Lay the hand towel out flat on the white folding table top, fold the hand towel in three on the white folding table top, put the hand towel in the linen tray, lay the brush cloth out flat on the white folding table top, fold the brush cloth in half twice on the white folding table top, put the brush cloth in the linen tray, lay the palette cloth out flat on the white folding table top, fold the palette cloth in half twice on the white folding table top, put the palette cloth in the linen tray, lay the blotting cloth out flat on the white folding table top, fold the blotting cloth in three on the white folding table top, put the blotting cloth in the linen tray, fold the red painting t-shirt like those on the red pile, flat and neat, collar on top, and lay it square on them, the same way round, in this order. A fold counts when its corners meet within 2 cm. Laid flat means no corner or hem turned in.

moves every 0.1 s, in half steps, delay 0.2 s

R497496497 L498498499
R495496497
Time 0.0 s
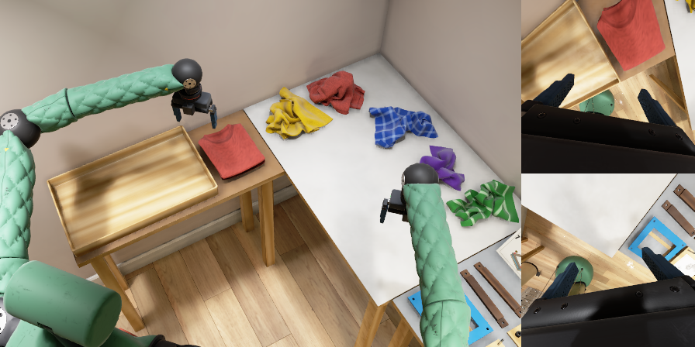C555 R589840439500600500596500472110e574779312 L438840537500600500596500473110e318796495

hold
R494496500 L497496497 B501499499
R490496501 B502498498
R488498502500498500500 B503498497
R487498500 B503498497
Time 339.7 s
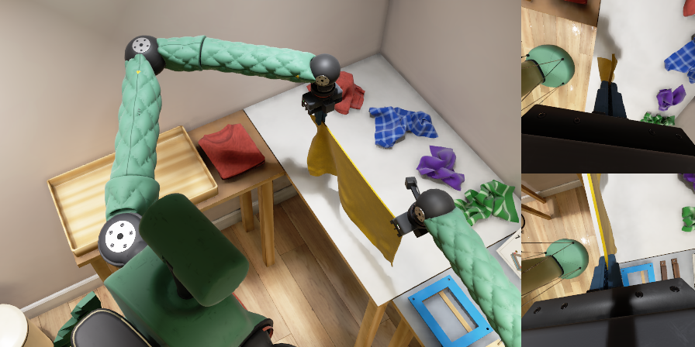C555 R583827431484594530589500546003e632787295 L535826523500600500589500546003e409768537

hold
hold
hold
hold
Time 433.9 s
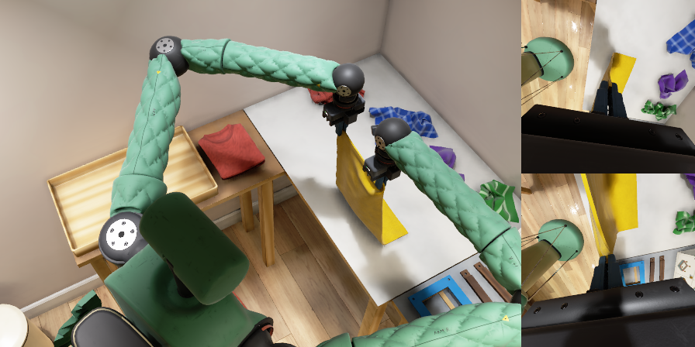C555 R572821461500600500589500546003e631775349 L549820507500600501588499547004e426769536

hold
hold
hold
R489510491512500507500 L490510495
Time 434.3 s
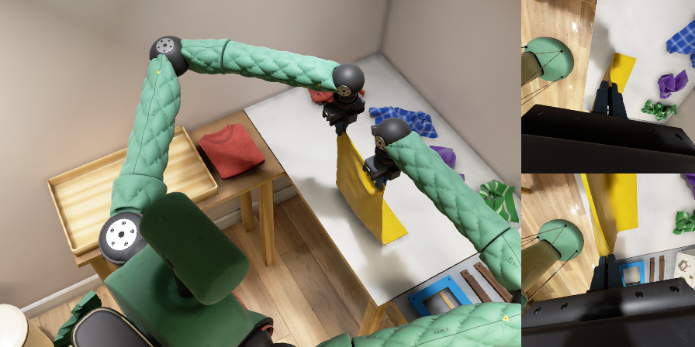C555 R572821461500600500589500546003e631775349 L549820507500600501588499547004e426769536

R479522485525500513500 L481522491
R477528480530500516500 L478528490
R479528479532500515500 L478528490
R480530481532500517500 L477528492
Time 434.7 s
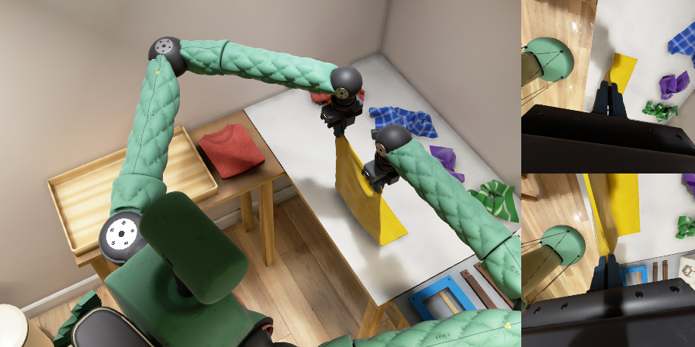C555 R570824459495600508589500546003e632779344 L547822506500600501588499547004e424770537

R481526485530500516500 L479524494
R486514489517500509500 L486514496e499510502
L493504498
hold
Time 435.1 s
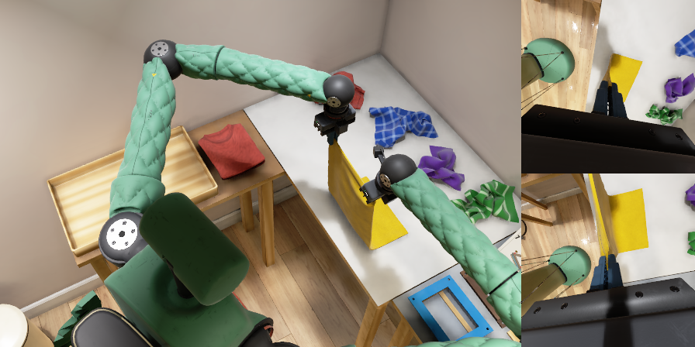C555 R566830456484594531589500546003e635790329 L542829505500600501588499547004e420774538

R498498499500498500500
hold
R499498496500500500500
hold
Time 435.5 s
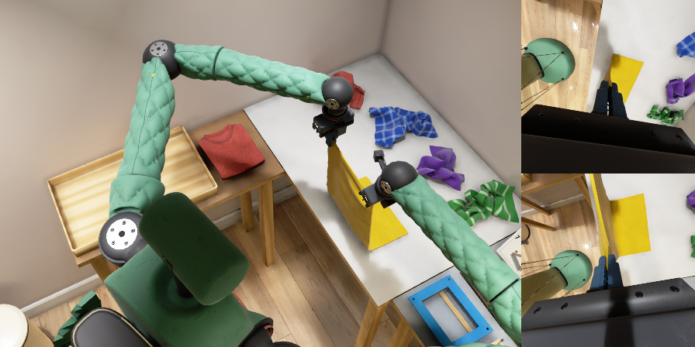C555 R565831456482593533589500546003e635791327 L542830505500600501588499547004e420773538

hold
R519498507e500500506 L517500509
R540502515 L539504518
R553506522 L551506522
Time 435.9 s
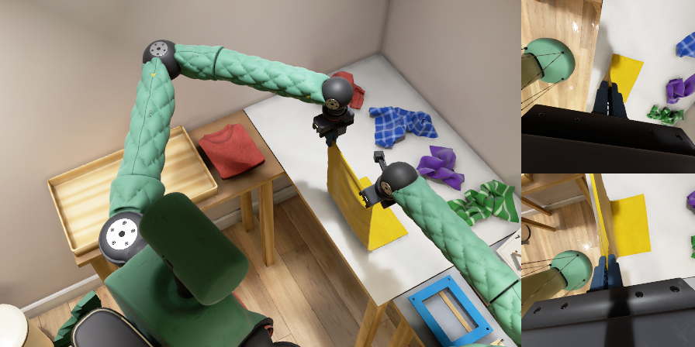C555 R565831455482593533589501546003e635791327 L542830504500600501588499547004e420773538

R551510522 L551510522
R548510521 L548510521
R545514518 L542514521499500498500
R541520517 L540520521
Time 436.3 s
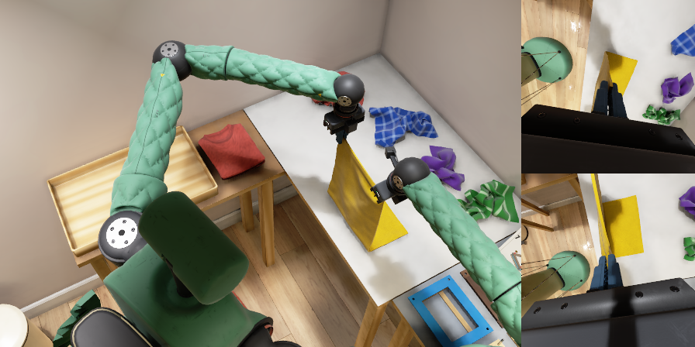C555 R575832460482593533589501546003e635792327 L551831509500600501588500547004e428774537

R541522519e498512515 L539524524
R539526520 L538526522e550518491
R539528520 L537528520
R539526520 L539524518
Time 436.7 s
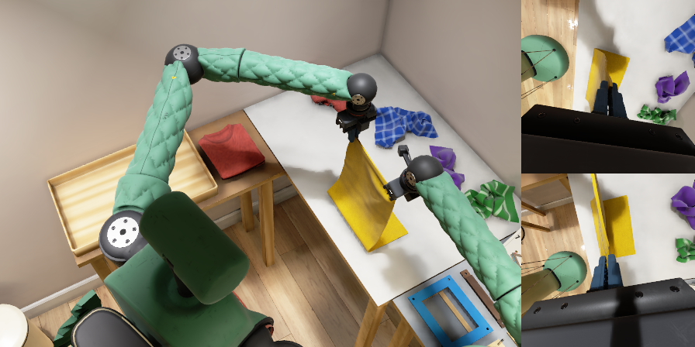C555 R584837464482593533589501546003e635794327 L561836513500600500588500547004e436778536

R537532518 L536532516
R534534517 L535534519
R534536515 L531536520
R532536515 L530536518
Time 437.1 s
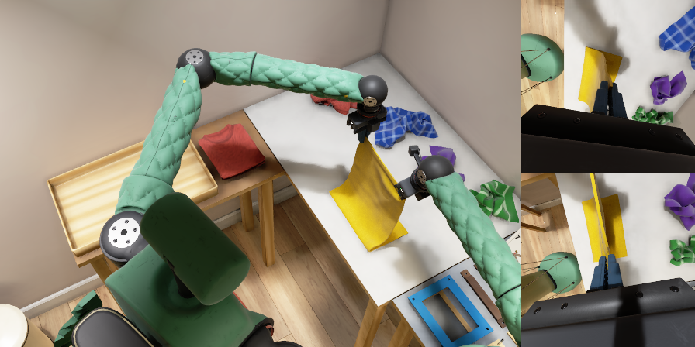C555 R593844469482593533589501546003e635797328 L570843517500600500588500547004e444780535

R530538516 L530536516
R530540516 L530536518
R529540514 L530538518
R529540514 L530540516
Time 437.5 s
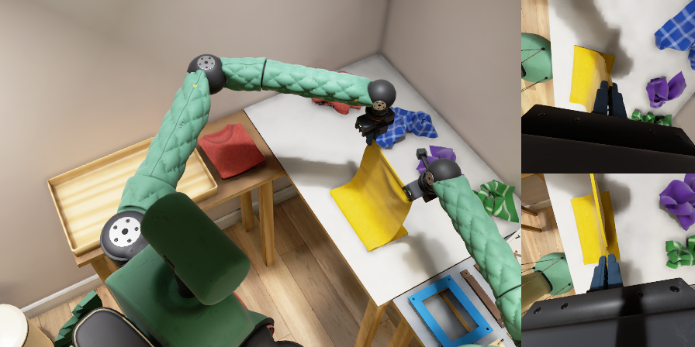C555 R600852472482593533589501546003e635802329 L577851521500600500588500547004e450785533

R528540517e497520526 L527538515
R527540515 L527538515e547528484
R524536511 L523538514
R514520506 L512522507
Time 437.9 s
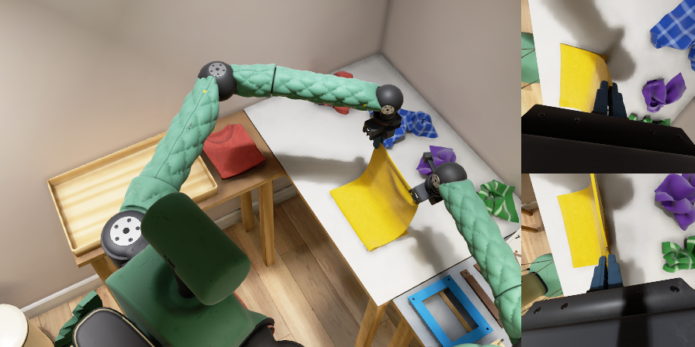C555 R607861476482593533589501546003e635805332 L584860525500600500588500547004e457790531

hold
L496494501
R496496499
hold
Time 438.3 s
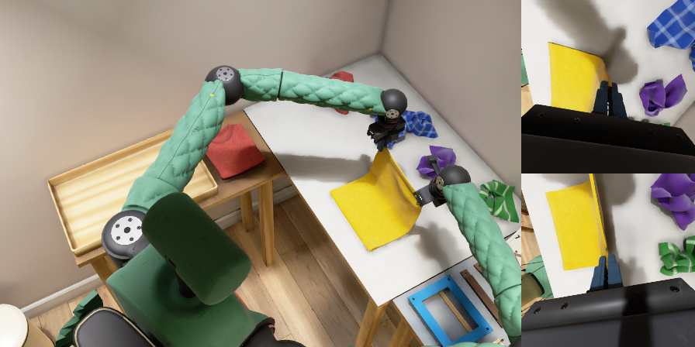C555 R611867478482593533589501546003e634807333 L588866526500600500588500547004e461792530

hold
hold
R498496499
hold
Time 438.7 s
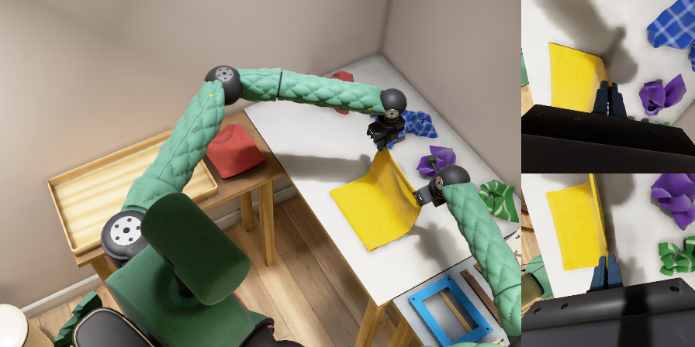C555 R611867478482593533589501546003e634807333 L588866526501600500588499547004e461792530

hold
hold
hold
R494510500 L496508499
R489520499 L491518497
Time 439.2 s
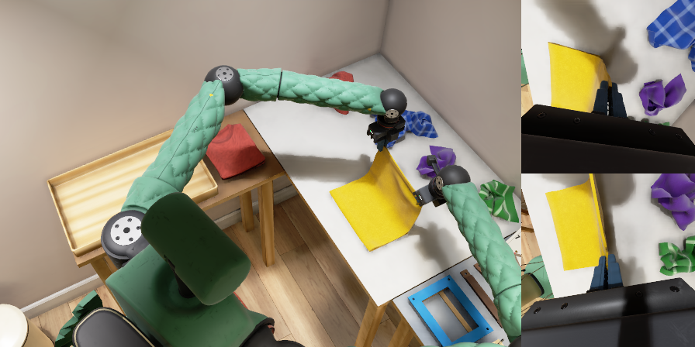C555 R611867478482593533589501546003e634807333 L588866526501600500588499547004e461792530

R477516492 L476516490
R464502486 L462506484502500499500
R459500481504500493500 L457502482504500493500
R461506480508500485500 L461506482508500485500
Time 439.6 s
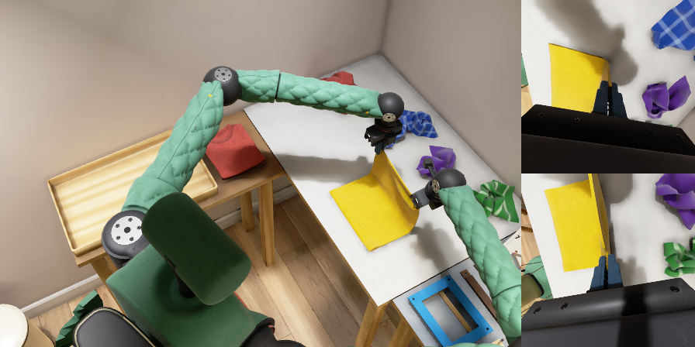C555 R608870477482593533589501546003e634809333 L585869525501600500588499547004e459794531

R463512482509500481500 L464512484511500480500
R466514483510500478500 L466514483511500480500
R466514485510500478500e500504500 L466516485510500478500
R466514485510500478500 L466516485510500478500
